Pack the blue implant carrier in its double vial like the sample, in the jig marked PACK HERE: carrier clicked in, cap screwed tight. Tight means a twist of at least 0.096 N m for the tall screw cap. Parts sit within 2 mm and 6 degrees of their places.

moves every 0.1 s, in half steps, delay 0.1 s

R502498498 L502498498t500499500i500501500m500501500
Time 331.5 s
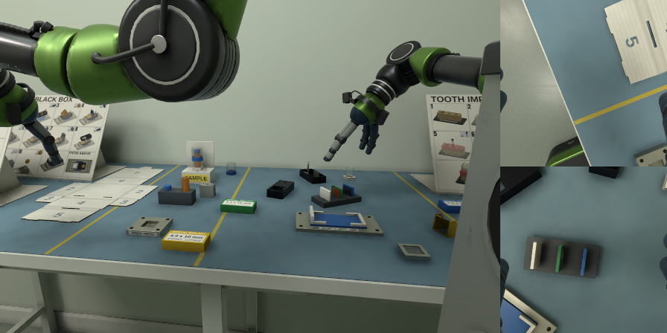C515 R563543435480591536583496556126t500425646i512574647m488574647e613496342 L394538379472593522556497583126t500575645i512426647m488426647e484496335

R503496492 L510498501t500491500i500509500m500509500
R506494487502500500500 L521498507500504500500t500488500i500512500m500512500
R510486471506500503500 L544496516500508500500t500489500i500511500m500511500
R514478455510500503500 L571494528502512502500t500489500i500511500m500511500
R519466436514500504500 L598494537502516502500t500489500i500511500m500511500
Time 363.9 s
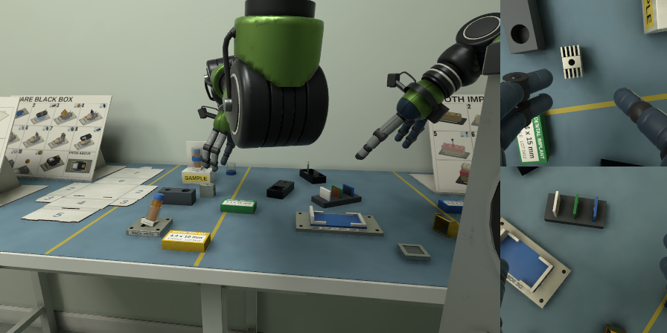C515 R572534406475581552583490555126t500425646i512574647m488574647e624509306 L480552445473596505537506593051t500535645i512466646m488466646e507509340

L549504632512494516500
L547504633512494516500
L536506636512494516500
L520506636512494516500
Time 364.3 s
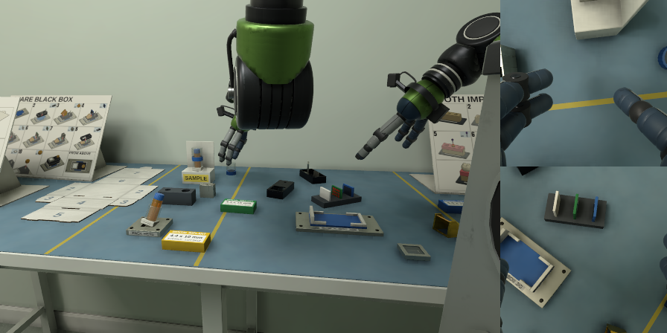C515 R572534405475581552583490555126t500425646i512574647m488574647e624509305 L487553466464593509533504594051t500535645i512466646m488466646e508506356

L501508631510494515500
L484508621510494513500
L479512598509496511500
L480514572507498507500
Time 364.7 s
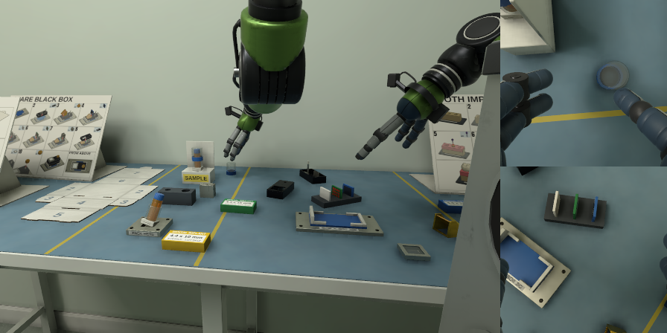C515 R572534406475581552583490555126t500425646i512574647m488574647e624509305 L487555487456589512529502596051t500535645i512466646m488466646e509498375

L484516542505498505500
L491514521
L495510507
hold
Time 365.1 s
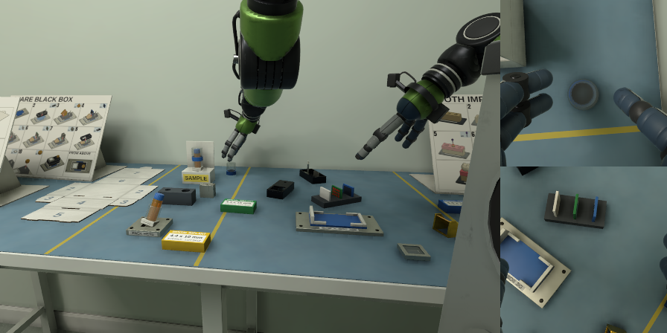C515 R572534405475581552583490555126t500425646i512574647m488574647e624509305 L485557495454588513528500596051t500535645i512466646m488466646e508492385

hold
hold
hold
L503502496t500495500i500505500m500505500
L503506496
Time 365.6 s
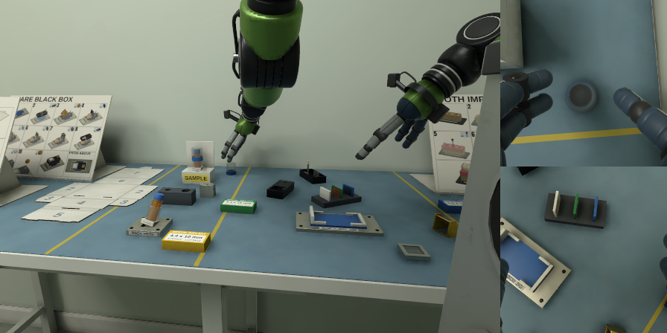C515 R572534405475581552583490555126t500425646i512574647m488574647e624509305 L484558495454588514528500596051t500535645i512466646m488466646e508492386

L504514497500502500500
L504522497t500499500i500501500m500501500
L504530497t500495499i500504499m500503499
L504536497t500499500i500501500m500501500
